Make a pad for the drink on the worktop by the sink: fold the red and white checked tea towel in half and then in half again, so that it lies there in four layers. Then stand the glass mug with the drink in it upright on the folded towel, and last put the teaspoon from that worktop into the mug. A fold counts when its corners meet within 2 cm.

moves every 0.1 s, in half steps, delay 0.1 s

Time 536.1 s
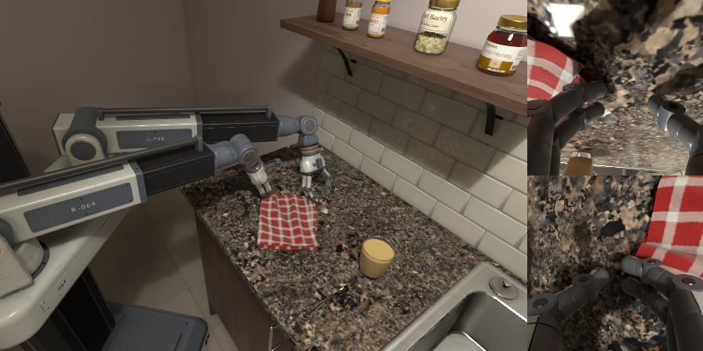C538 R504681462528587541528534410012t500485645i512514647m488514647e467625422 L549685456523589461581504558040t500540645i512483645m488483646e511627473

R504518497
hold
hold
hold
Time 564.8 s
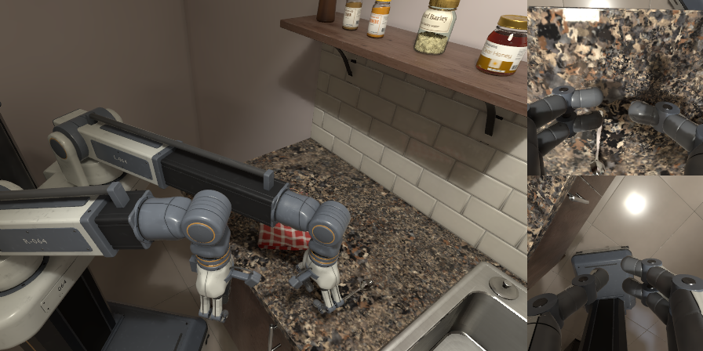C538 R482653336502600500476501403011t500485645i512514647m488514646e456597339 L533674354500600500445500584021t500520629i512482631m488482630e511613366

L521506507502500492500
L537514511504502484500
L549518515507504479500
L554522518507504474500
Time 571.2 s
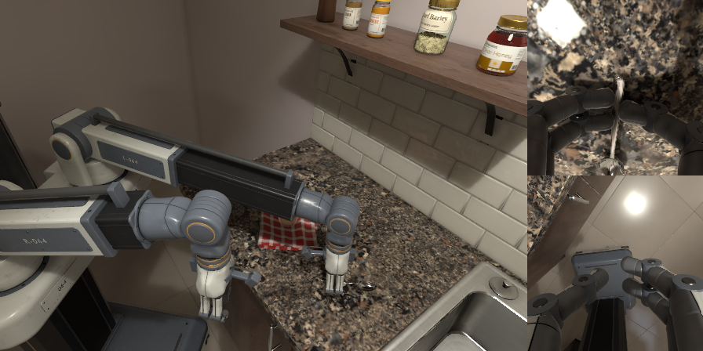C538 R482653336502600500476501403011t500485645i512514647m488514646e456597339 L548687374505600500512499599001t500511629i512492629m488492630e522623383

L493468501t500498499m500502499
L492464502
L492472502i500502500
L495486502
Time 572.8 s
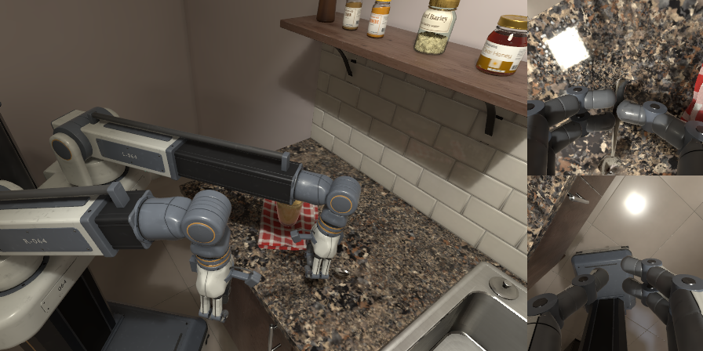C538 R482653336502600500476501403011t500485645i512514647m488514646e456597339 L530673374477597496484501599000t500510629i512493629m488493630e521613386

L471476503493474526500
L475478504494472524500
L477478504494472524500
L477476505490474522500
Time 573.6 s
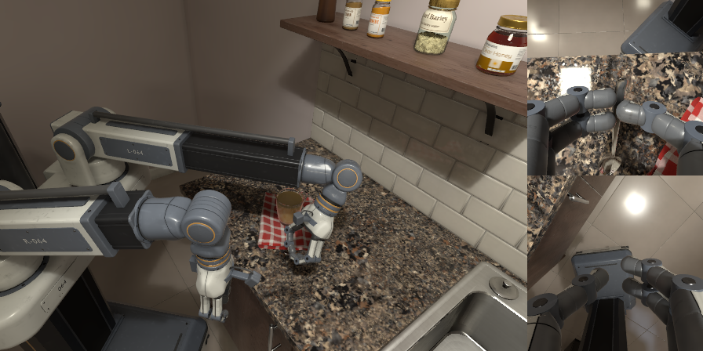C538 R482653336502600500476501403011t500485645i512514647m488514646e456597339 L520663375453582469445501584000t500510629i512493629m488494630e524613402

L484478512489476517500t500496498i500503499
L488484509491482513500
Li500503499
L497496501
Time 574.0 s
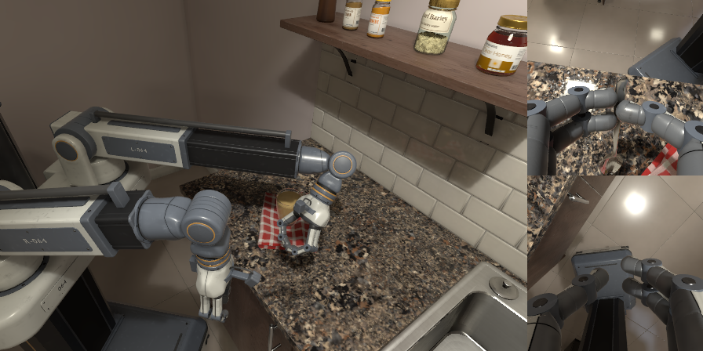C538 R482653336502600500476501403011t500485645i512514647m488514646e456597339 L517660377450574455433500574000t500509629i512494629m488494630e523614409

L498496499500500500500
hold
L497490505498496499500
L500476513496488498500
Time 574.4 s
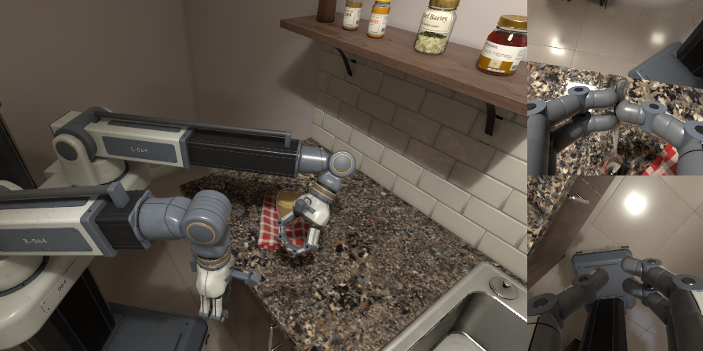C538 R482653336502600500476501403011t500485645i512514647m488514646e456597339 L517660377450574455433500574000t500509629i512494630m488494630e522613410

L501458523493482501500
L503444531489476503500
L504434539485472508500
L505428546480470512500
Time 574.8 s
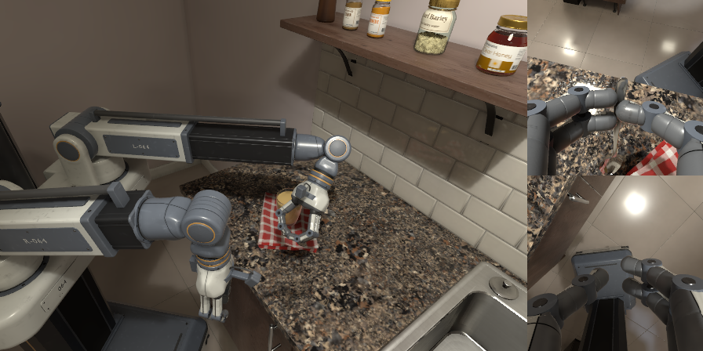C538 R482653336502600500476501403011t500485645i512514647m488514646e456597339 L518650382457570443422503563000t500509629i512494630m488494630e519607422

L504432555481470515500
L503444561484470512500
L500456566488470509500
L500466571490470510500
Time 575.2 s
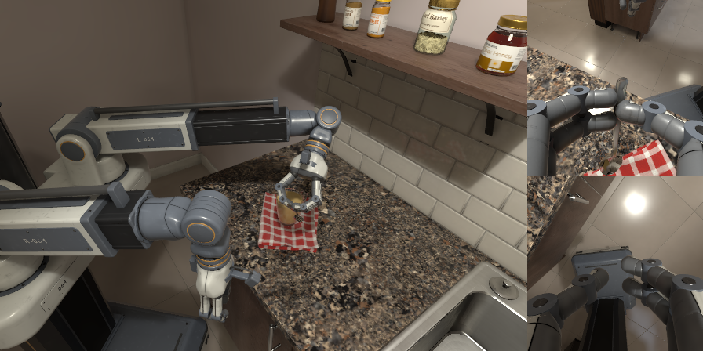C538 R482653336502600500476501403011t500485645i512514647m488514646e456597339 L520637394466559426410503543000t500509629i512494630m488494630e514602441

L499476572489472508500
L498486570490476506500
L498492567492480502500
L500496564492482502500
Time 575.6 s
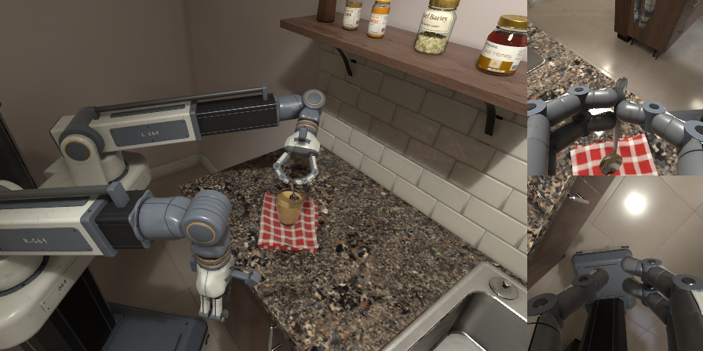C538 R482653336502600500476501403011t500485645i512514647m488514646e456597339 L520633409479551417403500524000t500509629i512494630m488494630e507603457

L498498558493484501500
L499498547495486502500
L499498531497490501500
L498498512
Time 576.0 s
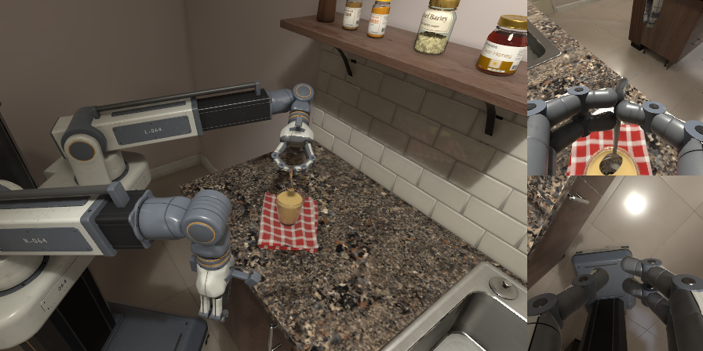C538 R482653336503600500476501403011t500485645i512514647m488514646e456597339 L521632420488547412401500513000t500509629i512494630m488494630e503605468

hold
hold
hold
hold
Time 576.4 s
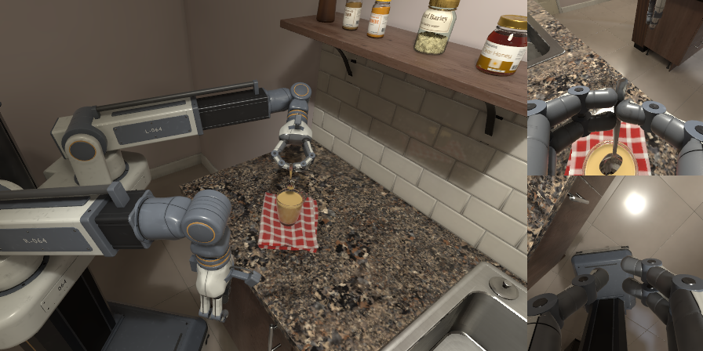C538 R482653336502600500476501403011t500485645i512514647m488514646e456597339 L521633421489547412401500512000t500509629i512494630m488494630e503605468

L498496499
hold
hold
hold
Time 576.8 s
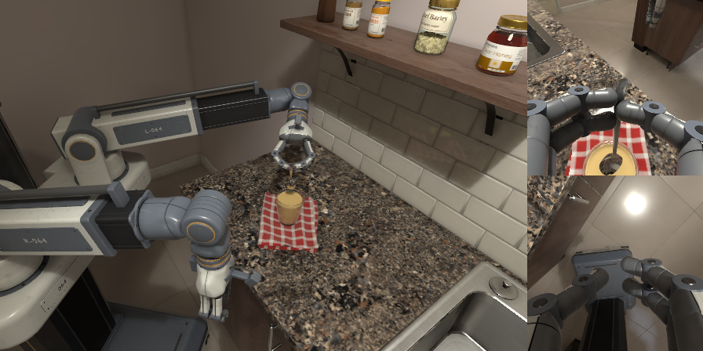C538 R482653336503600500476501403011t500485645i512514647m488514646e456597339 L521632421489547412401500512000t500509629i512494630m488494630e503605468

L499514497
L500530496
L499542497
L498550499
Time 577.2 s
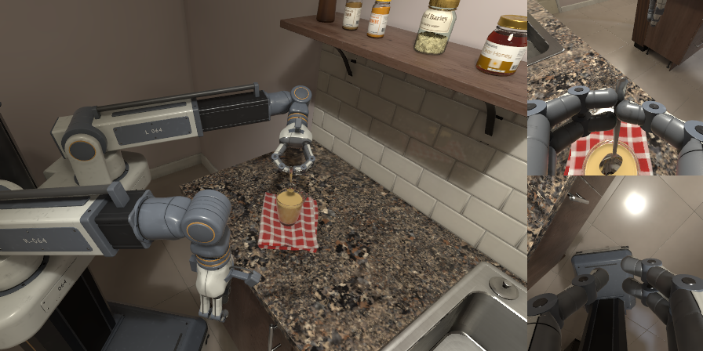C538 R482653336503600500476501403011t500485645i512514647m488514646e456597339 L521637420489547412401500512000t500509629i512494630m488494630e503610467

L497554501
L499556502
L498552504
L498548504
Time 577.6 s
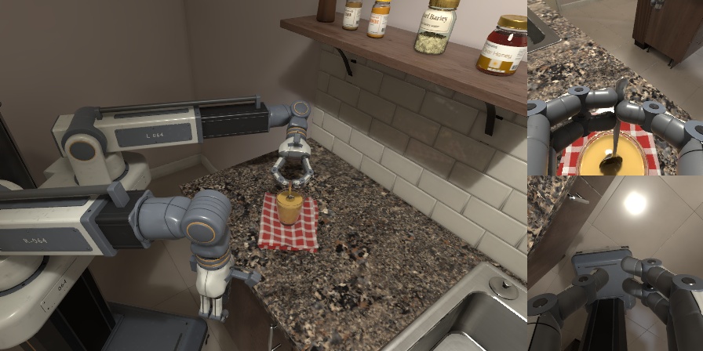C538 R482653336503600500476501403011t500485645i512514647m488514646e456597339 L521649420489547412401500512000t500509629i512494630m488494630e503620468

L497538501
L498526499
L498522499
L498520499
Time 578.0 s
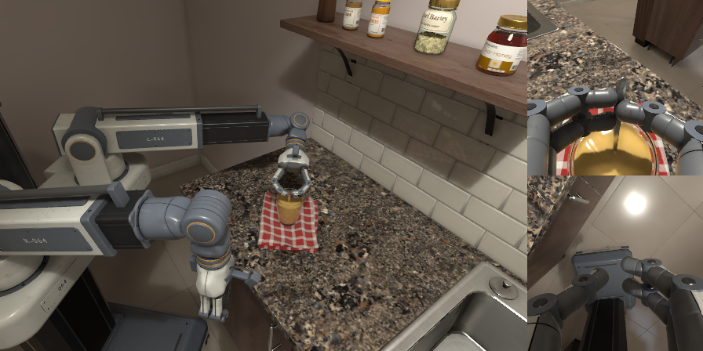C538 R482653336503600500476501403011t500485645i512514647m488514646e456597339 L521657421489547412401500512000t500509629i512494630m488494630e503626468

hold
L497502501
hold
hold
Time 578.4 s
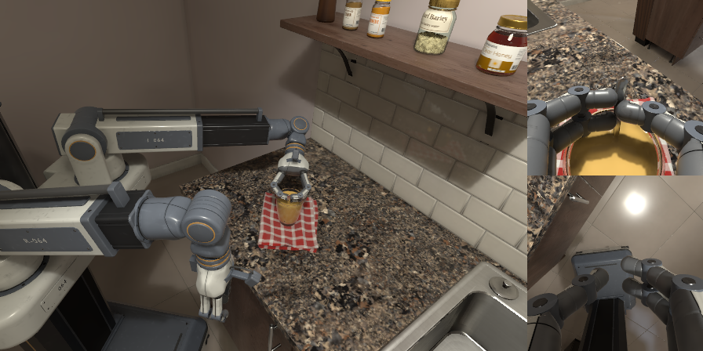C538 R482653336503600500476501403011t500485645i512514647m488514646e456597339 L521660421489547412401500512000t500509629i512494630m488494630e503628468

hold
Lt500500499i500499500m500499500
Lt500507501i500491501m500491500
Lt500512501i500486501m500485501
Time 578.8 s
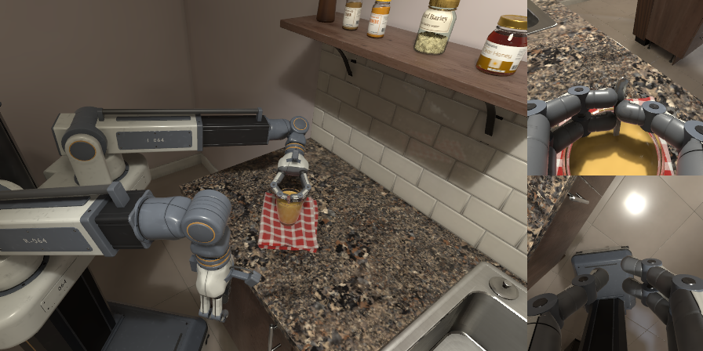C538 R482653336503600500476501403011t500485645i512514647m488514646e456597339 L521660421489547412401500512000t500510629i512493629m488494630e503628468

Lt500513502i500487501
Lt500509500
Lt500503499m500496500
hold
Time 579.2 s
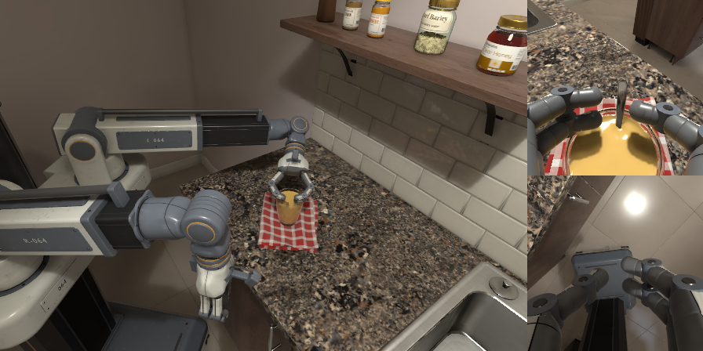C538 R482653336503600500476501403011t500485645i512514647m488514646e456597339 L521660421489547412401500512025t500523630i512480631m488480631e503628468

hold
hold
hold
hold
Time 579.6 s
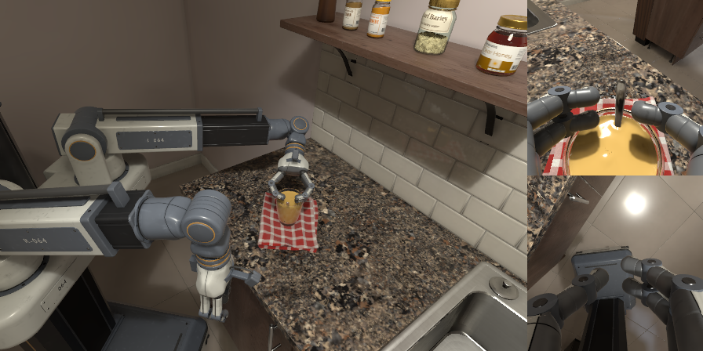C538 R482653336503600500476501403011t500485645i512514647m488514646e456597339 L521660421489547412401500512026t500522629i512479631m488479631e503628468

L500482504t500504501i500496500m500496500
L500464512t500512502i500488501m500488501
L500452516
L500448521t500508501
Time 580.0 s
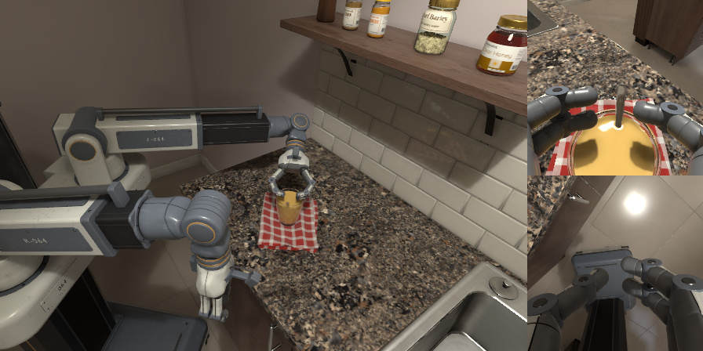C538 R482653336502600500476501403011t500485645i512514647m488514646e456597339 L521655422489547412401500512039t500529630i512473631m488473631e504623470

L501446528
L500444537501498498500
L502442547502496496500
L503442549504496497500
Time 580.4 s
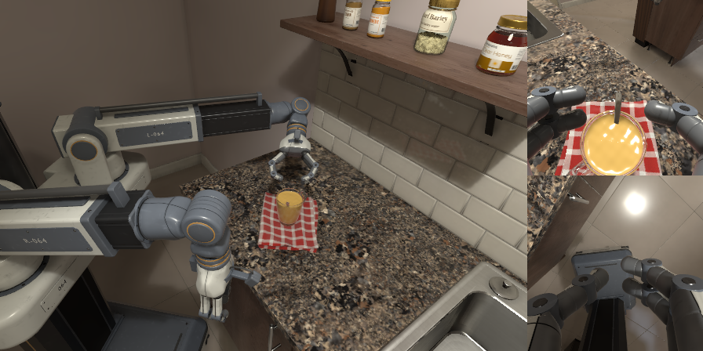C538 R482653336502600500476501403011t500485645i512514647m488514646e456597339 L522644429491548413401501511049t500534631i512468632m488467632e503613476

L504450543503496499500
L502464533501498498500
L499480518
hold
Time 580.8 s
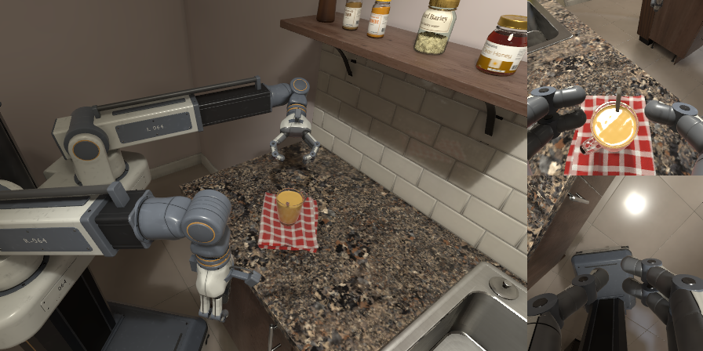C538 R482653336502600500476501403011t500485645i512514647m488514646e456597339 L523635438494550413400502509049t500534631i512468632m488467632e503606482

L498496499
hold
Rt500495500i500505500m500504500 L496498500t500502503i500495506m500496506
Rt500487500i500513500m500513500 L481498510505498498500t500506510i500489514m500489514
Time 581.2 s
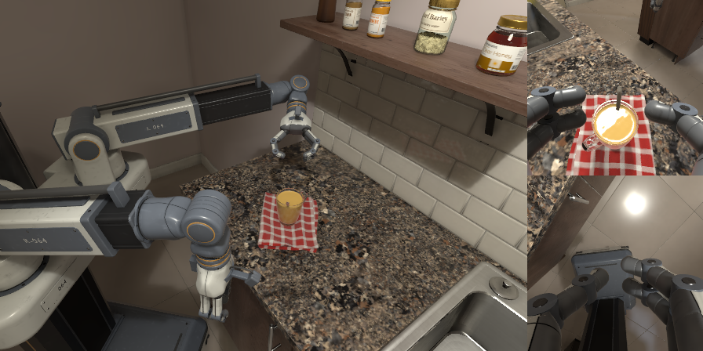C538 R482653336503600500476501403012t500485645i512514647m488514646e456597339 L523635438493549413400502509050t500534631i512467632m488467632e503606482

Rt500481500i500519500m500518500 L463498521512496495500t500515514i500489513
Rt500485500 L444496536520494493500
L432496545525492491500i500495503m500495503
Rm500504500 L426498548526492489500
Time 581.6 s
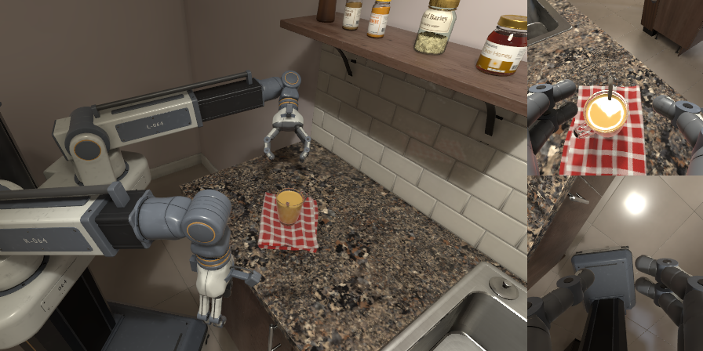C538 R482653336502600500476501403046t500468646i512531647m488530646e456597339 L514635444499559419400505506075t500548645i512455645m488456645e490600484

L424498547528492490500
L425498546527492492500
L428498545525494491500
L440498538522496494500
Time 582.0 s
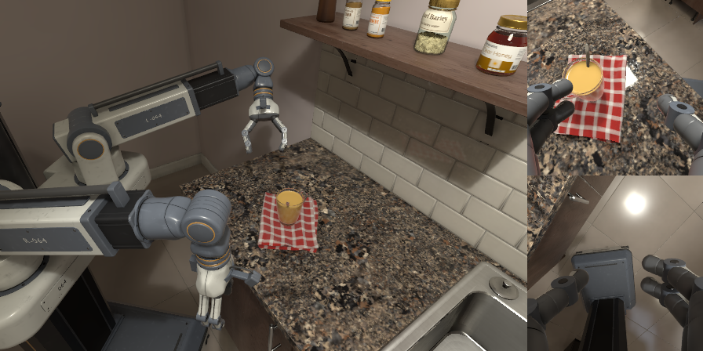C538 R482653336502600500476501403050t500466646i512533647m488532646e456597339 L499635455508573432401512501080t500549646i512453646m488453646e470594484

L455498528516496495500
L476498514508498498500
hold
hold
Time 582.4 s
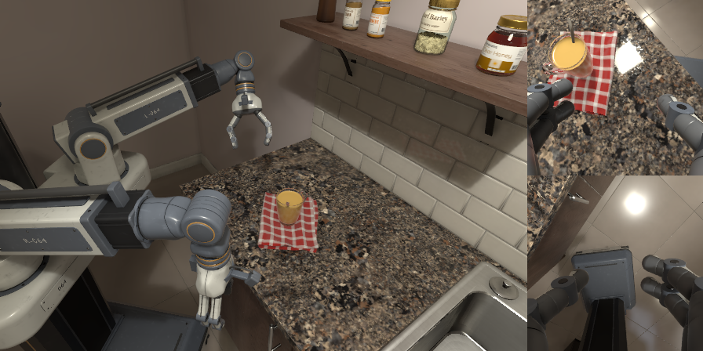C538 R482653336503600500476501403050t500466646i512533647m488533646e456597339 L491635460513579440401516500080t500549646i512453646m488453646e462592484

hold
hold
hold
hold
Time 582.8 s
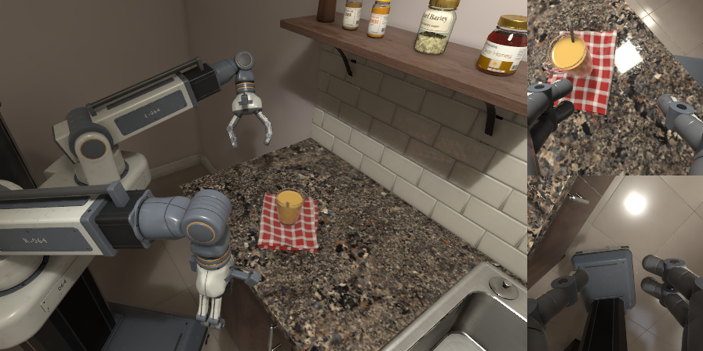C538 R482653336503600500476501403050t500466646i512533647m488533646e456597339 L491635460512579440401515500080t500549646i512453646m488453646e463592484

R497498496
hold
R498498499
hold
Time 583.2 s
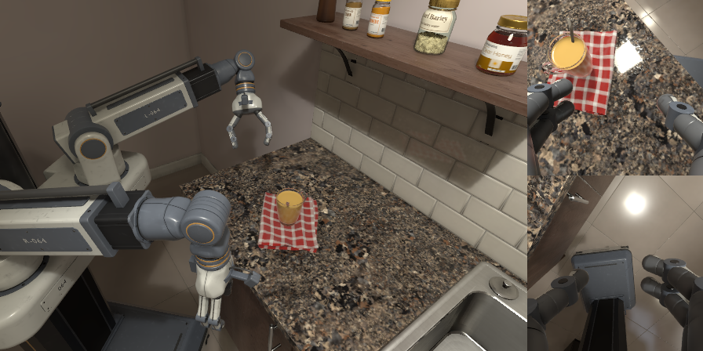C538 R482653336503600500476501403050t500466646i512533647m488533646e456597339 L491635460512579440401515500080t500549646i512453646m488453646e463592484

hold
hold
hold
hold
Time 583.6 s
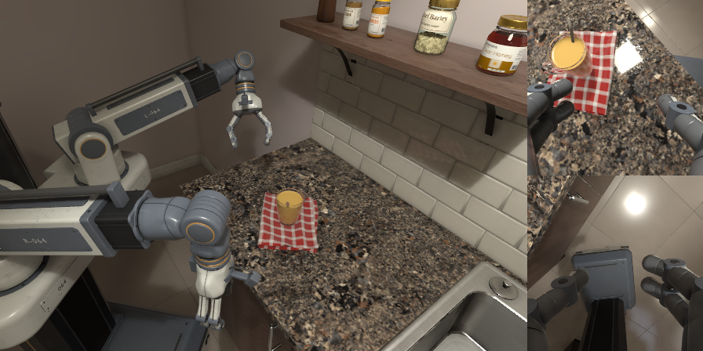C538 R482653336503600500476501403050t500466646i512533647m488533646e456597339 L491635460512579440401515500080t500549646i512453646m488453646e463592484

hold
hold
hold
hold
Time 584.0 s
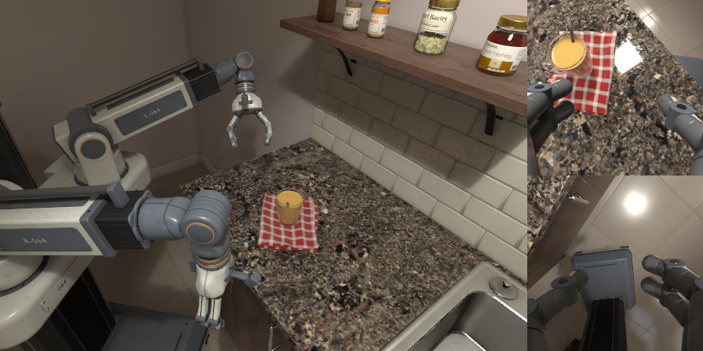C538 R482653336503600500476501403050t500466646i512533647m488533646e456597339 L491635460512579440401515500080t500549646i512453646m488453646e463592484

hold
hold
hold
hold
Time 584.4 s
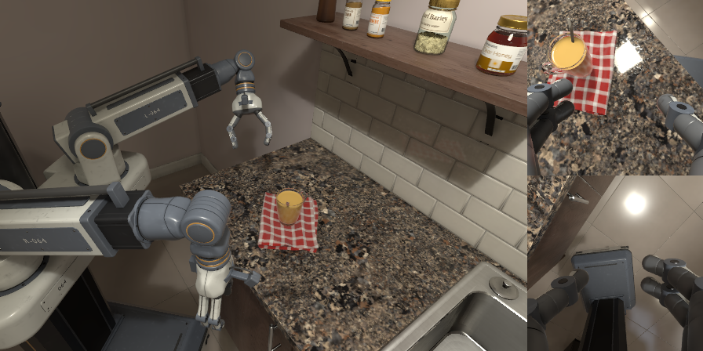C538 R482653336503600500476501403050t500466646i512533647m488533646e456597339 L491635460512579440401515500080t500549646i512453646m488453646e463592484

hold
hold
hold
hold
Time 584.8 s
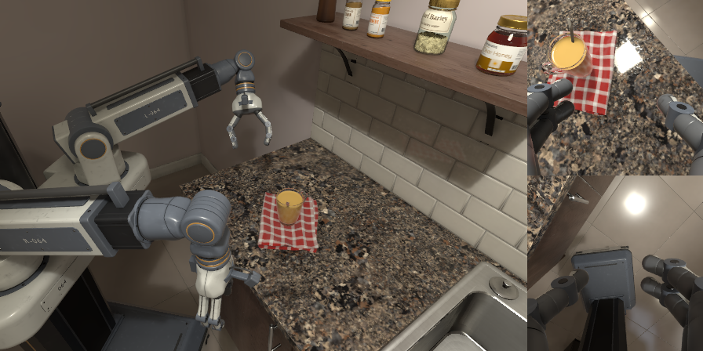C538 R482653336503600500476501403050t500466646i512533647m488533646e456597339 L491635460512579440401515500080t500549646i512453646m488453646e463592484

done
